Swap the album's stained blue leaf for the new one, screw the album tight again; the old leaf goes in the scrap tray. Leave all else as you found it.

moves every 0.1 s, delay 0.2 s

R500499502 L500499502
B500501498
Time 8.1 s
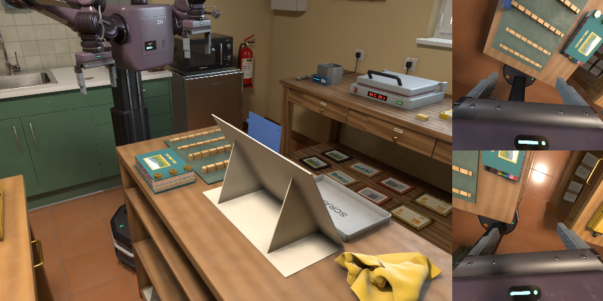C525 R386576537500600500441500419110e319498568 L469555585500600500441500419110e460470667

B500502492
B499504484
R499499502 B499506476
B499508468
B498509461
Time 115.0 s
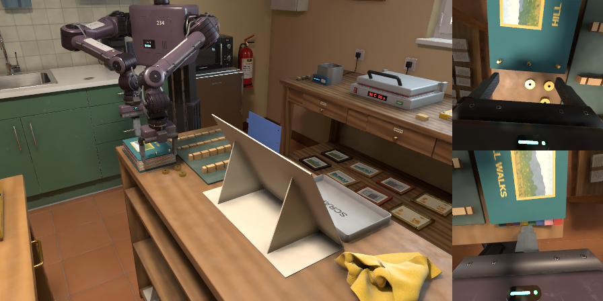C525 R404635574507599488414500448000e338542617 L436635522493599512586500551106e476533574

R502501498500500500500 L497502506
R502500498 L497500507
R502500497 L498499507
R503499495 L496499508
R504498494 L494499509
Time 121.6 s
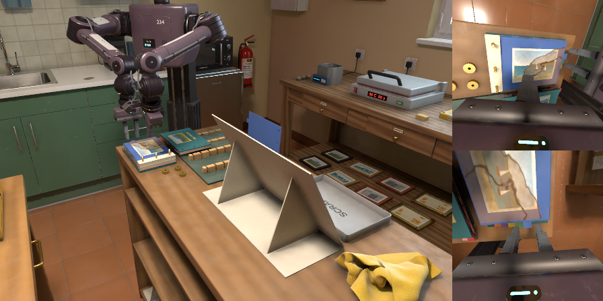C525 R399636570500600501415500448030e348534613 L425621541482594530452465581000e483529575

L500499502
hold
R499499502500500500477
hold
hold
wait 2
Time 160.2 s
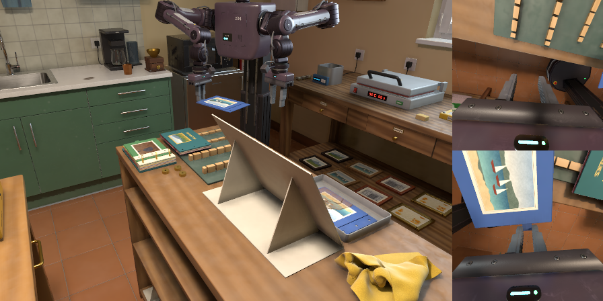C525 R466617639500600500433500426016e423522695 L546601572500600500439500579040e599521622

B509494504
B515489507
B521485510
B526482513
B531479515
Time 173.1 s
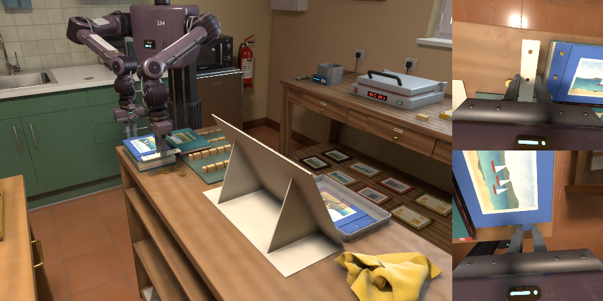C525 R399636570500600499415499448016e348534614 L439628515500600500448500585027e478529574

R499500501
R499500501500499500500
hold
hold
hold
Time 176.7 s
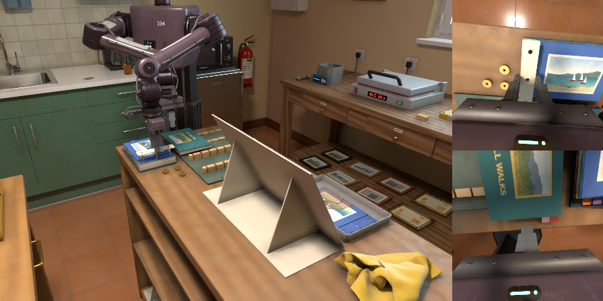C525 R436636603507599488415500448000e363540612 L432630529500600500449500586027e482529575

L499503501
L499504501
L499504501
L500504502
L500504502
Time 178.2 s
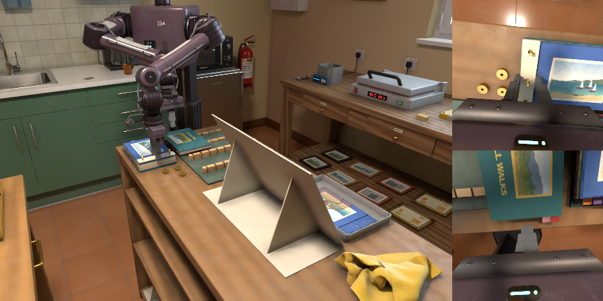C525 R436636603507599488415500448000e363540612 L432637529500600499448501586027e481533574

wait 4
L499498501
hold
hold
hold
L499499502500500499514
L499499502500500499509
hold
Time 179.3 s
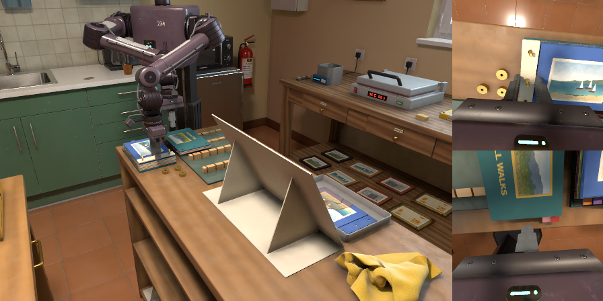C525 R436636603507599488415500448000e363540612 L431637529500600499448501586027e481533574

hold
hold
L500499501
hold
hold
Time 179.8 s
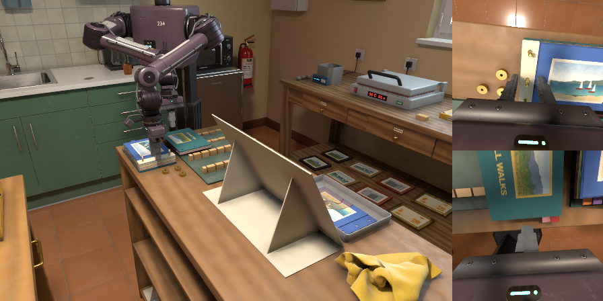C525 R436636603507599488415500448000e363540612 L431637528501600499448501586036e480533574

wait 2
L500493502
L500483502
L503477504500507501500
L511477508500518502500
L520484513501530503540e524482506
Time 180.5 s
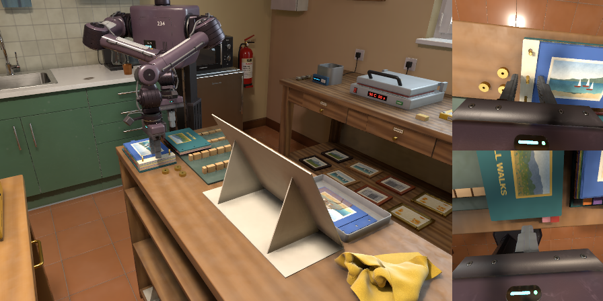C525 R436636603507599488415500448000e363540612 L431634529501600499448501586036e481532574

L526495517502540504540e527489507
L529502519502545504540e531499508
L530504519501547504540e531506509
L530504519501548504540e529508510
L530504520502548504537e526508510
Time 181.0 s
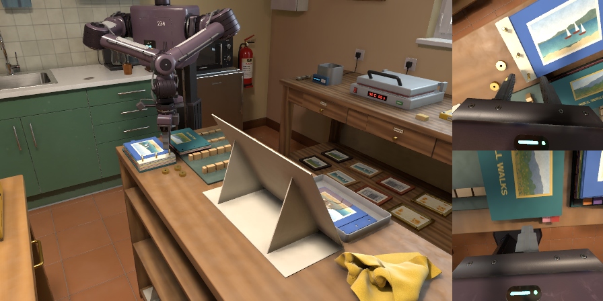C525 R436636603507599488415500448000e363540612 L445628536494600503516498599062e501526579

L530505520502544504500e523508510
L531508520501538504500e521507511
L530511518500526502500e519507511
L525513516500511501500e516509510
L517511511e511510507
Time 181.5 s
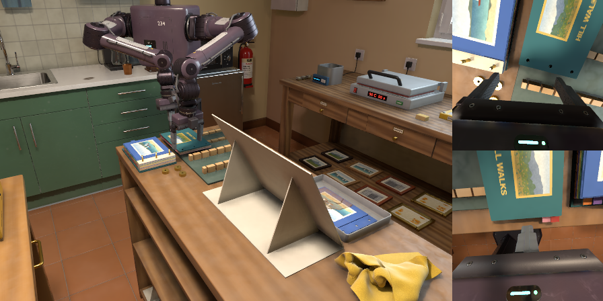C525 R436636603507599488415500448000e363540612 L460632545492599511580500560106e513529585

L507504505500500500500e505507503
R499500501
hold
hold
R501506501 L499507503
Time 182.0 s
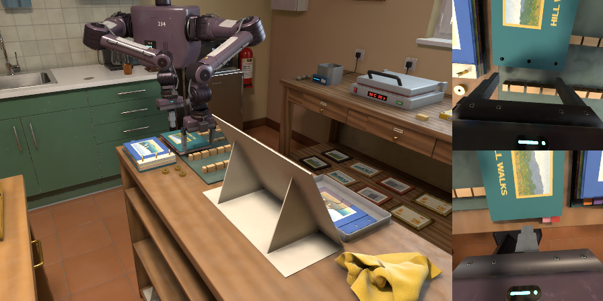C525 R436636603507599488415500448000e363540612 L468636550492599512586501552106e519532589

R502513500500501500500 L499514503
R502514499 L499514503500501499500
R501511498 L498511503
R501506498 L497507504
R501502498 L496503506
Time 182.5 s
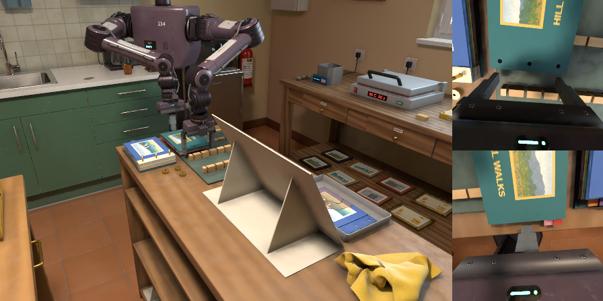C525 R437641602507599488414500449000e364543612 L468641550493599512586500551106e518534588

R502500498 L497500507
R503500497 L497499506
R503499496 L497499506
R503498494 L495499508
Re500505501
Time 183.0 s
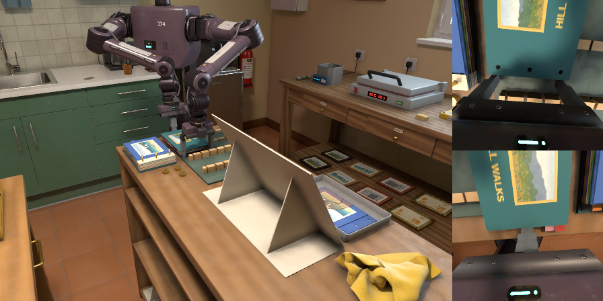C525 R438643601506599489414500449000e366544612 L467643552494599511586500551106e518535588

R503497494
hold
hold
R504489495 L496491509
R504481495 L496482509
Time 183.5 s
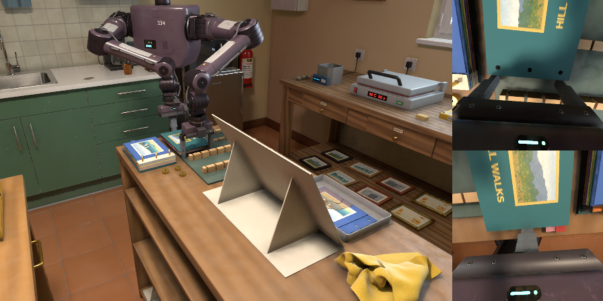C525 R438643601506599490414500448000e366545612 L467643552494599510586500552106e518534588

R503475494 L495477509
R503473494 L495476509
R503472494 L495475508
R502473493e495483499 L494475507
R496476488 L488478503
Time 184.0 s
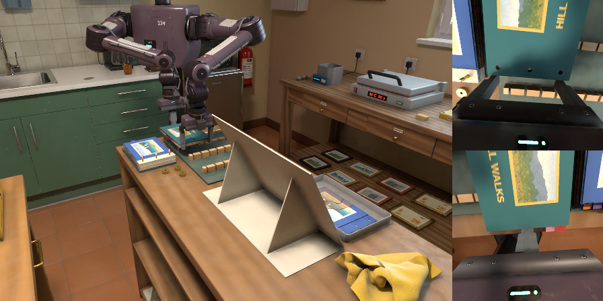C525 R438634601505599490414500448000e365541612 L467634552495599509586500552106e520532589

R489480482 L481483497
R481487475 L473490490
R475494470 L467497485
R473497468 L465499483e463498479
R473497468497500498500 L465499483e461498481
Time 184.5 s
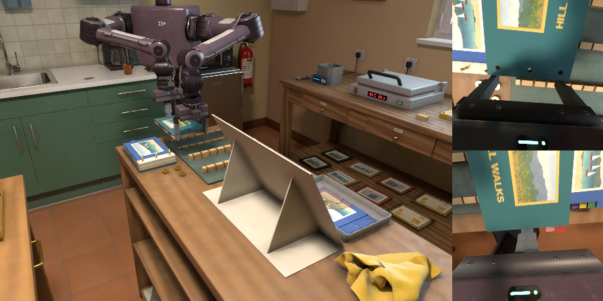C525 R430624595505599490414500448000e356534612 L460624545495599509586500552106e512529584

R474496469 L466499483
R474496469 L466499484502500502500
R475496470 L466499484
R477496472 L467499486
R481497476e492497503 L472499490
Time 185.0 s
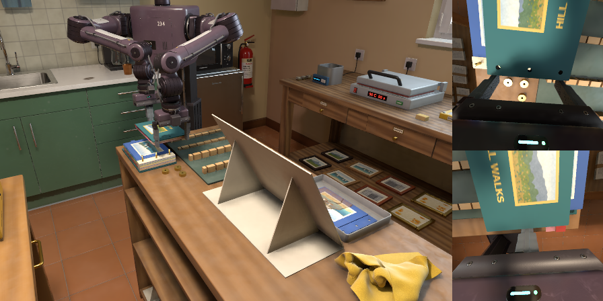C525 R414625580506599491415500448000e345533615 L443624531494599510585500553106e492529576

R487498480e495496502 L478500494
R495497487 L486500501
hold
hold
hold
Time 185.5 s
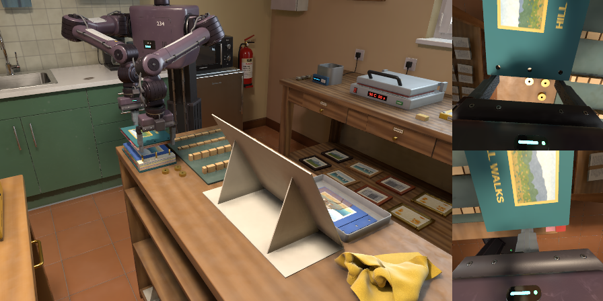C525 R404625573506599491415500448000e342532616 L434625524494599510585500553106e481530575

hold
hold
R504501494 L494505507503502501500
R505506494497501498500 L494510506
R505509494 L495513507
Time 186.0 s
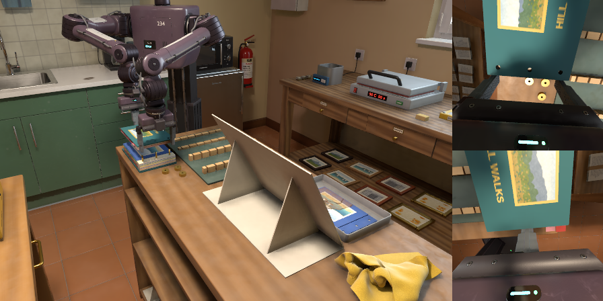C525 R405625573506599490415500448000e342532616 L434625524494599510585500552106e480531574

R505509494 L495512508
R504507495 L495510509
R504505495 L494508509
R503504495 L494507509
R504502495 L494505509
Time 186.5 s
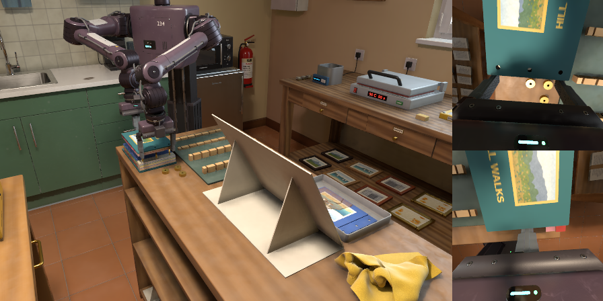C525 R405632572506599490414500449000e343536616 L434632523494599510586500552106e478534574

R504499495
R504497495
hold
hold
R504499495 L494502509
R504502495 L494505509
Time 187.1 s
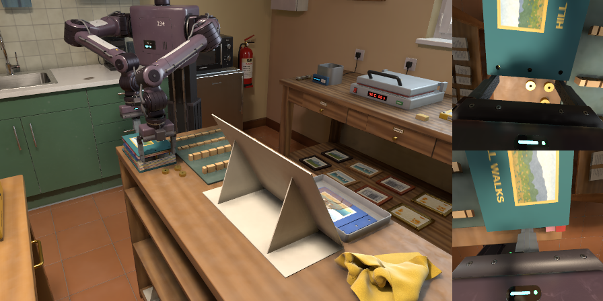C525 R405634572505599490414500449000e343537616 L434634523494599510586500552106e478535574

R504503495 L494507509
R504503495 L494507509
R504503495 L495506509
R504503495 L495505509
hold
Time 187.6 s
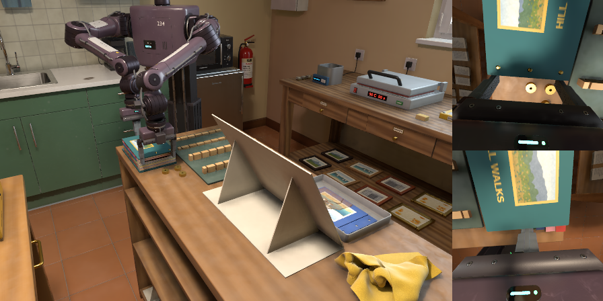C525 R405637572506599491414500449000e343539616 L434637523494599510586500552106e477537574

hold
hold
R500496500 L498499503
R497494505 L501499498502501501460
R497485505 L503495495501501501460
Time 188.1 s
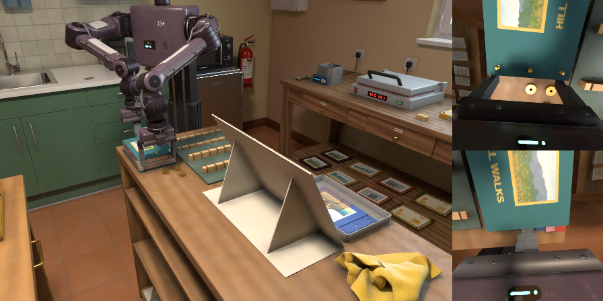C525 R405638572506599490414500449000e344540616 L434638523494599510586500552106e477538574

R500477500 L503492496500500501460
R508482488498500499500e507490496 L503490498
R513494480497499498500e514497494 L504490499
R509499485 L504490499500500499460
L503491498500497499460
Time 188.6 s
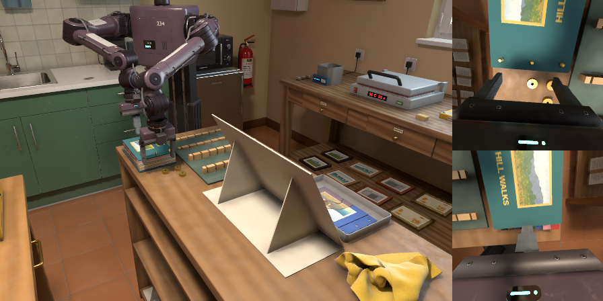C525 R407631570508599486414500449000e342536616 L435635521493599512586500551087e475538574

R499499501 L502493499500482498472
L503495500499465496500
L505498500498454495500
L506499499498448495500
L506500499498446495500e505507501
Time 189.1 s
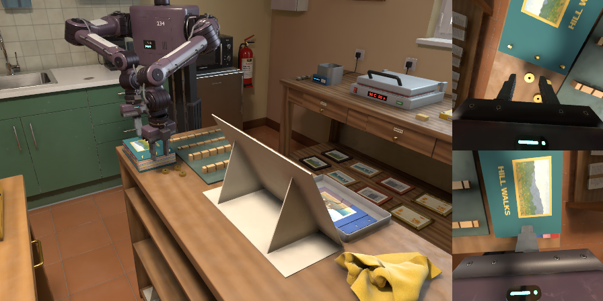C525 R408631567509599485415500448000e344536615 L438632518494600507553497585038e479538574

L505500500498447495500e501503500
L504501500499447495500e495503501
L504502501499446496500e492502498
L503504501499445497500e493506501
L502506501500446499500e491509500
